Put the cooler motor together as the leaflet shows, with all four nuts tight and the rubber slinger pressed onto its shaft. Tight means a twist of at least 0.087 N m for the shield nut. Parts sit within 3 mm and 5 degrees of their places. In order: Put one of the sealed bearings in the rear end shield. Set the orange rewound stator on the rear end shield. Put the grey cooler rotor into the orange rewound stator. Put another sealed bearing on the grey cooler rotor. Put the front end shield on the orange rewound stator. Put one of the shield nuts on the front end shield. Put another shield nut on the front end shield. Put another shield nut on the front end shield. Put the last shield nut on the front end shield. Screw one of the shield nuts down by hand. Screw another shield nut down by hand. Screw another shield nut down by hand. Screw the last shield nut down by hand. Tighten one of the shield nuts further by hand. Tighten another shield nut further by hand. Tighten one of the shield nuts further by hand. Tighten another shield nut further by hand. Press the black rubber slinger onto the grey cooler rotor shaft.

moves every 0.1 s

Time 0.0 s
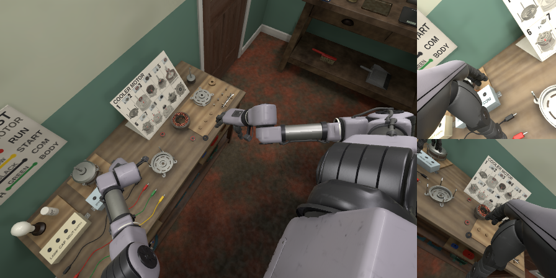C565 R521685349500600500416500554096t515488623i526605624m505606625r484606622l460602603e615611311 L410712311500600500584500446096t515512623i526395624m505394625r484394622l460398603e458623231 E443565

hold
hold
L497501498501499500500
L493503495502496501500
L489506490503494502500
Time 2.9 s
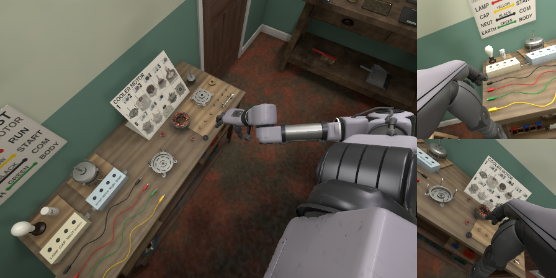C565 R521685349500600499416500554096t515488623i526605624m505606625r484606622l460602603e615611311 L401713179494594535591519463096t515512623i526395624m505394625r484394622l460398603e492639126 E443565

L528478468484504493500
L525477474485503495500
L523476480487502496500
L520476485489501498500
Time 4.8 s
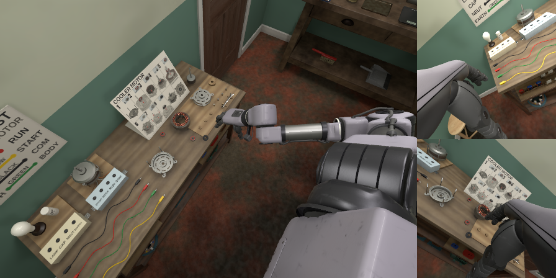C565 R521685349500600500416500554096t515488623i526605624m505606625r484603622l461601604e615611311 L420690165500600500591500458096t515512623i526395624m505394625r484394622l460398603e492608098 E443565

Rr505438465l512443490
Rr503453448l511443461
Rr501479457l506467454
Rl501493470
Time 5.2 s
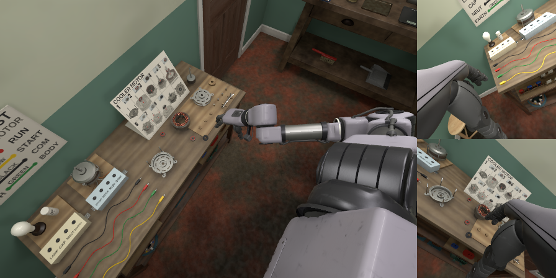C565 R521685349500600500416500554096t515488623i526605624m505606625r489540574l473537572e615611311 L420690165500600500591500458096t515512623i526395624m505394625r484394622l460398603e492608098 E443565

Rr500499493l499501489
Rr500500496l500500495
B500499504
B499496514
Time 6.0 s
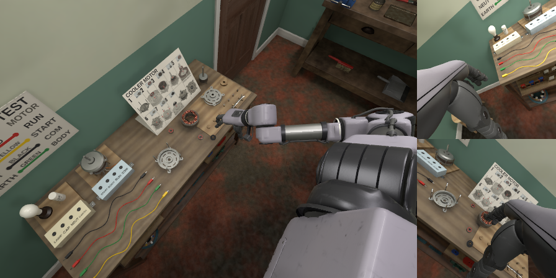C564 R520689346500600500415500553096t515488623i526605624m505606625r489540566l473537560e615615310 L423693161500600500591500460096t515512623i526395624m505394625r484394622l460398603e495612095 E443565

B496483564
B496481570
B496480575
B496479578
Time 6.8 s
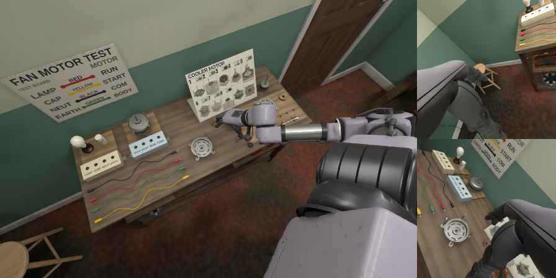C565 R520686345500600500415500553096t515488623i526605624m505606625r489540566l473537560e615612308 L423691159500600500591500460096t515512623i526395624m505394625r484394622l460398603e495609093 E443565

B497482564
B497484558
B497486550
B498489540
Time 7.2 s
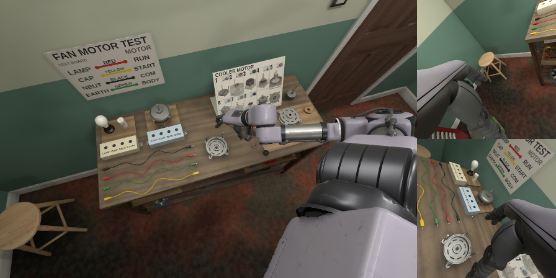C565 R518684344500600500415501553096t515488623i526605624m505606625r489540566l473537560e613610307 L420689159500600500591500459096t515512623i526395624m505394625r484394622l460398603e492607093 E443565

B498493528
B499496517
hold
hold
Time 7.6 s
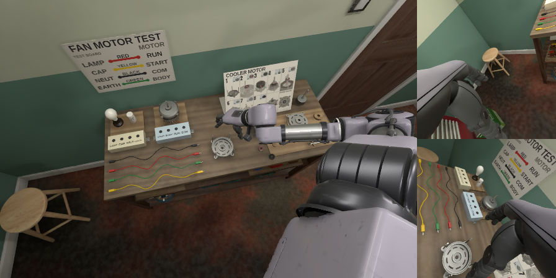C565 R520684343500600500416500554096t515488623i526605624m505606625r489540566l473537560e614610305 L419689160500600500591500458096t515512623i526395624m505394625r484394622l460398603e490608093 E443565

hold
hold
hold
R500501500 L500501500
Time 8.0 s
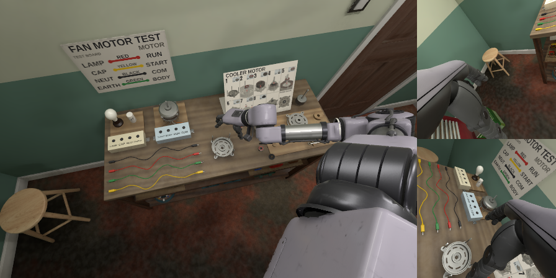C565 R520684343500600500416500554096t515488623i526605624m505606625r489540566l473537560e614610305 L419689160500600500591500458096t515512623i526395624m505394625r484394622l460398603e490608093 E443565

R500506500e500506500 L500506500e500506500
R500514500e500514501 L500514500e499514499
R500522500e500524498 L500522500e502524501
R500526500e498530493 L500527500e508530505
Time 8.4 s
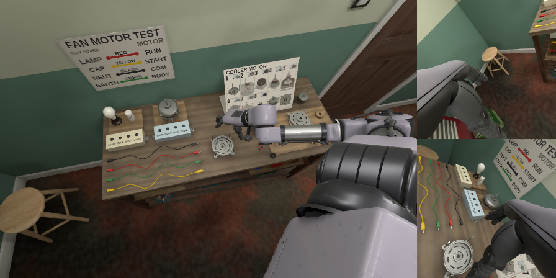C565 R521686347500600500416500555096t515488623i526605624m505606625r489540566l473537560e615611307 L419691164500600500590500457096t515512623i526395624m505394625r484394622l460398603e491608097 E443565

R500525500e499528494 L500526500e506528504
R500522500e500523498 L500522500e501523501
R499520500e500521500 L500520500e499520500
R499517500e501515505 L500517500e495514496
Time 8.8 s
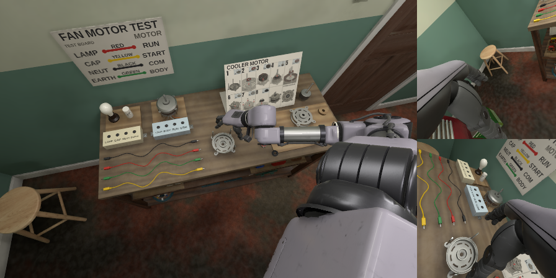C565 R524684342500600500416500554096t515488623i526605624m505606625r489540566l473537560e618610302 L423688158500600500591500458096t515512623i526395624m505394625r484394622l460398603e497607093 E443565

R500510500e502505510 L500510500e491505494
hold
hold
hold
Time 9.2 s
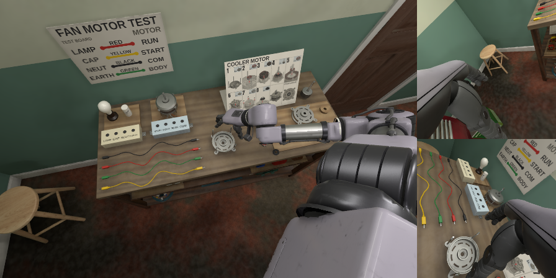C565 R521684350500600500415500553096t515488623i526605624m505606625r489540566l473537560e615610313 L421689165500600500591500459096t515512623i526395624m505394625r484394622l460398603e493608099 E443565

hold
R517513503500514500500t500501500i500499500m500499500
R536525506500527500500t500504501i500496501m500496500
R546533505500530500500t500507501i499493501m500492500
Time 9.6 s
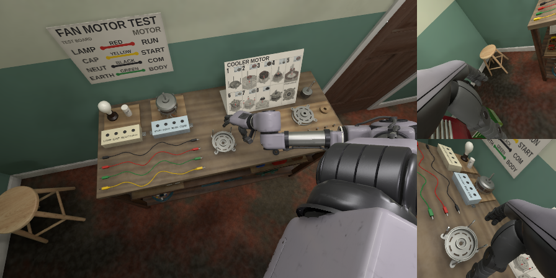C565 R530691351500600499431501573096t515490624i526603625m505604625r489540566l473537560e617612307 L421689165500600500591500459096t515512623i526395624m505394625r484394622l460398603e493608099 E443565

R546533506500527500500t500509501i499491501m500490500
R545533507500524500500t500510500i499490500m500489500
R547534507501524500500t500511500i499490500m500489500
R547534506501524500500t500511500i499490500m500489500
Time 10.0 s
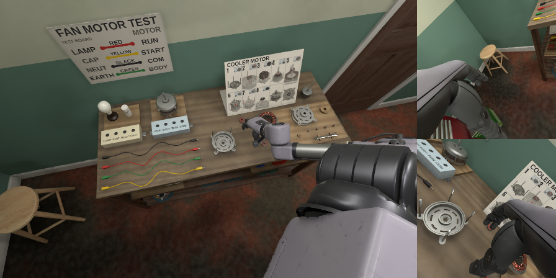C565 R547704354500600499458500591075t515502624i525591626m505592625r489540566l473537560e620616296 L421689165500600500591500459096t515512623i526395624m505394625r484394622l460398603e493608099 E443565

R545533506500524500500t500511500i499490500m500489500
R545533507500524499500t500511500i499489500m500489500
R544531507500525499500t500501500i500501500m500499500
R536526504500524499500t500506500i500499500m500498500r500500499l500500499
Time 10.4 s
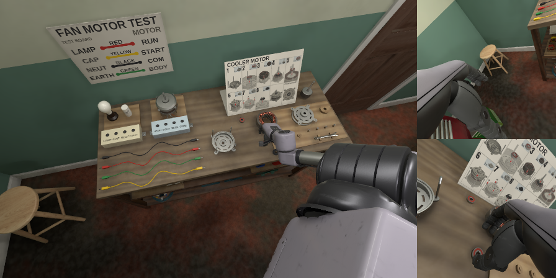C565 R569719357500600499498501600054t515512624i524582626m505581625r489540566l473537560e619621289 L421689165500600500591500459096t515512623i526395624m505394625r484394622l460398603e493608099 E443565

R525518503501520500500t500499500i500498500m500498500r500501500l500501500
R513510502501512500500t500504500m500495500r500501500l500500501
Rt500504500i500495500m500496500r500500501l500500501
Rt500505500i500498500r500499500l500500499
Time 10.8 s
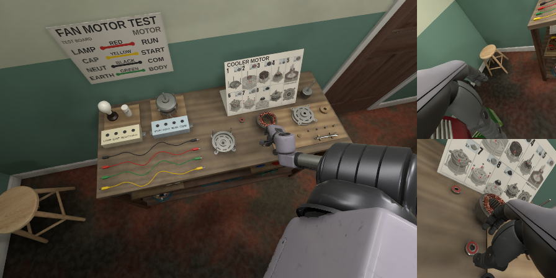C565 R574723358499600500512500599045t515517624i523577626m505576625r489540566l473538560e616625287 L421689165500600500591500459096t515512623i526395624m505394625r484394622l460398603e493608099 E443565

Rt500511499i500495499m500495499r500500497l500500497
R499501499t500501500i500499500m500499500r500500499l500500499
R498507499r500500501l500500501
R497515498500501499500i500501500
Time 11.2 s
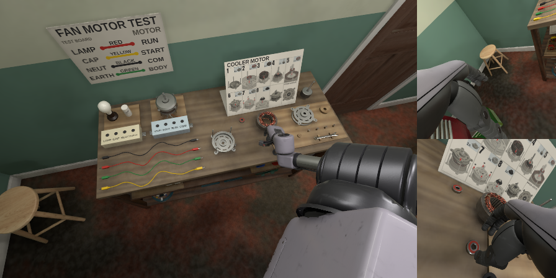C565 R573725358500600500512500599041t515520624i523576626m505575625r489540566l473538559e615626286 L421689165500600500591500459096t515512623i526395624m505394625r484394622l460398603e493608099 E443565

R497519498m500501500r500500501
R498521499500500500500t500499500
R501518501
R501515501
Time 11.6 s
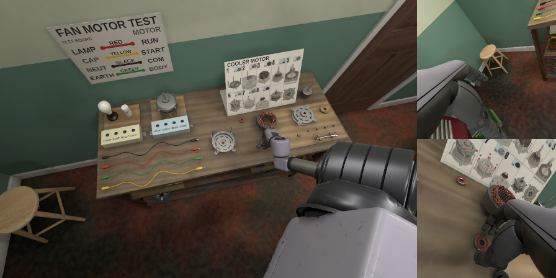C565 R573733358500600500513500599042t515518624i523576625m505575625r489540566l473538560e609632284 L421689165500600500591500459096t515512623i526395624m505394625r484394622l460398603e493608099 E443565

R500510500
R500506500
hold
hold
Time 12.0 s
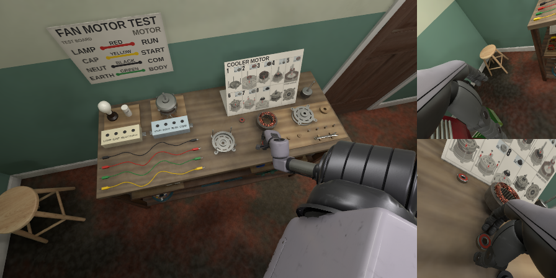C565 R573735358500600500513500599043t515517624i523576625m505575625r489540566l473538560e607634283 L421689165500600500591500459096t515512623i526395624m505394625r484394622l460398603e493608099 E443565

hold
Rt500504500i500497500m500497500
Rt500505500i500495500m500495500
hold
Rt500505500i500495500m500495500
Rt500505500i500495500m500495500
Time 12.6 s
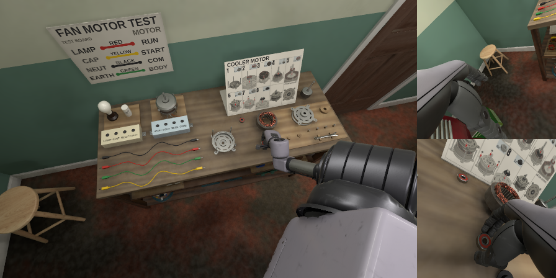C565 R573735357500600500513500599036t515519625i523570625m505570625r489540566l473538560e607634283 L421689165500600500591500459096t515512623i526395624m505394625r484394622l460398603e493608099 E443565

R500501500t500505500i500495500m500495500
Rt500506500i500495500m500495500
Rt500507500i500495500m500495500
Ri500495500m500495500
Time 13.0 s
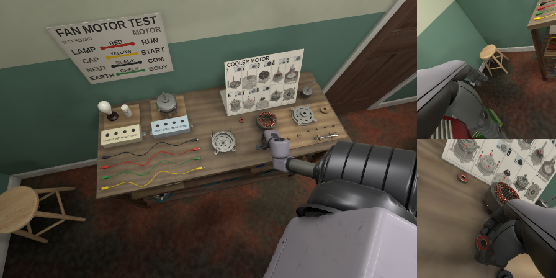C565 R573735357500600499513501599029t515521625i522565625m505565625r489540566l473538560e607634283 L421689165500600500591500459096t515512623i526395624m505394625r484394622l460398603e493608099 E443565

Rt500503499i500495500m500499500
R501497500t501508498i500499499m500498499
R500490500t501514497i500497499m500496498r500500498l500500498
R489483501t502518496i500494498m500493497r500500497
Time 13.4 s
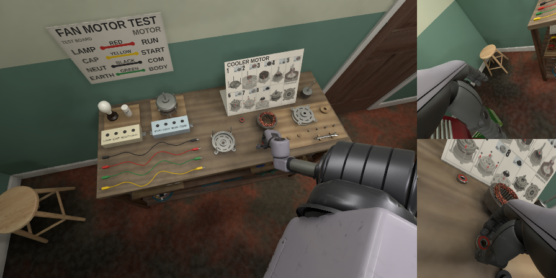C565 R573733357500600500513500599026t515523624i522564625m505564626r489540566l473538559e609633283 L421689165500600500591500459096t515512623i526395624m505394625r484394622l460398603e493608099 E443565

R469479501t501513497i500494498m500494497r500500497l500500497
R452478501m500493497r500500497
R447478500t501513497i499493498r500500497l500500498
R450479500t501515497m500492497r500500497l500500498
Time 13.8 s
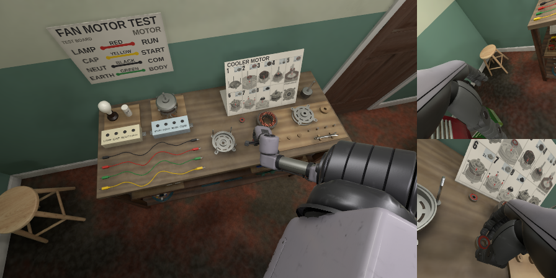C565 R556724358500600500513500599025t515524624i522563625m505564625r489540562l473538556e605636283 L421689165500600500591500459096t515512623i526395624m505394625r484394622l460398603e493608099 E443565

R450479499t501516497i499493498r500500497l500500498
R450479499r500501497l500500498
R449479500l500501498
R454481500
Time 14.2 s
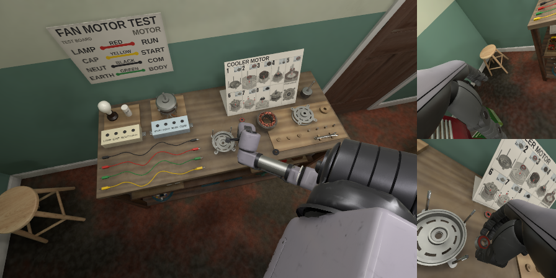C565 R535715357500600500513500599025t515524625i522563625m505564625r488541558l473538554e591645280 L421689165500600500591500459096t515512623i526395624m505394625r484394622l460398603e493608099 E443565

R464485500r500501498l500501498
R478491500
R490496500
Rr500501499l500501499
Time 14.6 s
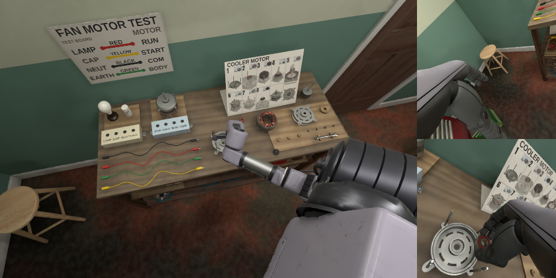C565 R524711357500600500513500599025t515524625i522563625m505564625r488542556l473539552e582649279 L421689165500600500591500459096t515512623i526395624m505394625r484394622l460398603e493608099 E443565

hold
hold
R495503502
R489506504500500501500
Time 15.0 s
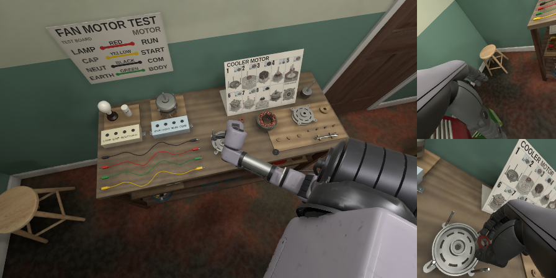C565 R523712357500600500513500599025t515524625i522563625m505564625r488543556l472540551e581649279 L421689165500600500591500459096t515512623i526395624m505394625r484394622l460398603e493608099 E443565

R485507505
R486509505500500501500
R492520503
R498530501
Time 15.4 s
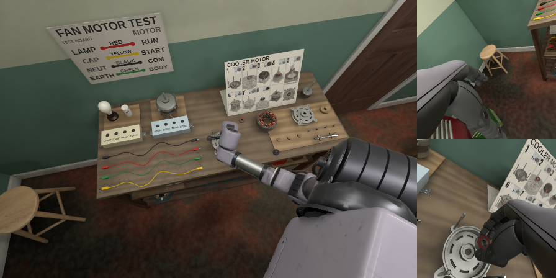C565 R518718359499600500513501599025t515524625i522563625m505564625r488543556l472540551e574651280 L421689165500600500591500459096t515512623i526395624m505394625r484394622l460398603e493608099 E443565

R501531500i499492498
R500527499t502517496m500491497
R499518500
R500510500
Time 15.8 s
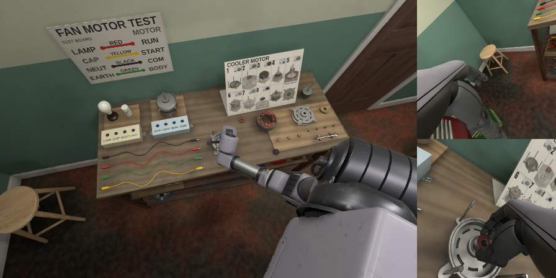C565 R518728359499600500513501599024t515524625i522563625m505564626r488543556l472540551e570652280 L421689165500600500591500459096t515512623i526395624m505394625r484394622l460398603e493608099 E443565

hold
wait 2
R499501500
R499503500501500501500
R499506499
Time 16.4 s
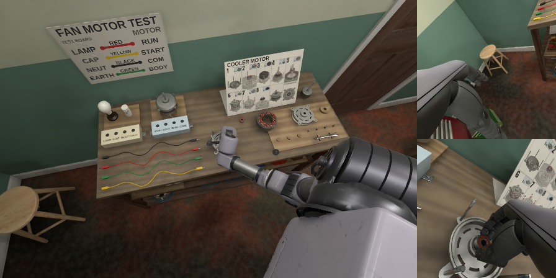C565 R518729359498600500513500599024t515524625i522563625m505564626r488543556l472540551e569652280 L421689165500600500591500459096t515512623i526395624m505394625r484394622l460398603e493608099 E443565

R500509499
R500507500
Rt501513497i500494498m500493497
Rt500505499i500498499m500498499
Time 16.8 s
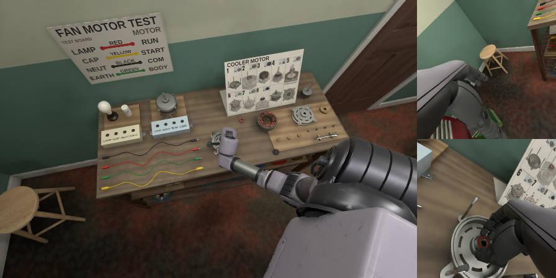C565 R518731359498600501513499599024t515523625i522563625m505563625r488543556l472540551e568652280 L421689165500600500591500459096t515512623i526395624m505394625r484394622l460398603e493608099 E443565

Rt500501500i500501500m500501501
Rt500501500m500502501
Rt500501500i500502501
Rt500500499i500502501m500503501
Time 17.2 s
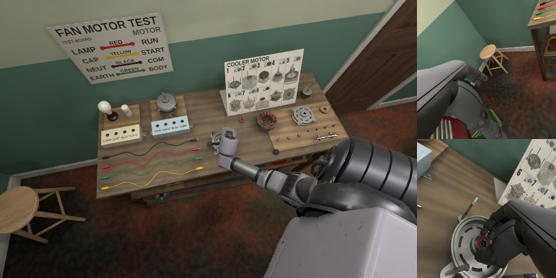C565 R518731359498600501513499599027t515521625i522564625m505563625r488543556l472540551e568652280 L421689165500600500591500459096t515512623i526395624m505394625r484394622l460398603e493608099 E443565

Rt500498500i500504500m500505501
Rt500495500i501508500m500512501r500499503l500499502
Rt500496500m500514501r500499505l500499504
Rt500499500m500513501r500499505l500499504
